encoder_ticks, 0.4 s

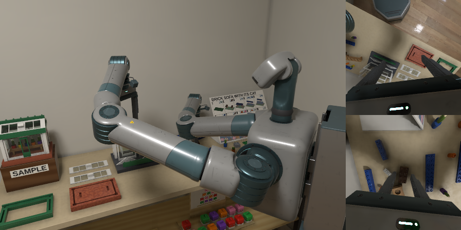R joints 78 -16 80 90 -79 -97 -118, 624 -457 838, 0 0 -100, -73 68 0, 52. L joints 105 17 -76 73 99 -111 59, 668 83 1124, 0 0 -100, 0 100 0, 128. Torso joints 629. Base. Camera -99 850 1561, 52 -78 -35, -83 -55 -2
2941,1862,2956,3067,1153,948,700,52,3240,2240,1181,2874,3169,783,2719,128,629,0,0,2048

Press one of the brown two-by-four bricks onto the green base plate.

2924,1862,2963,3061,1170,962,705,52,3240,2240,1181,2874,3169,783,2719,128,630,0,0,2048
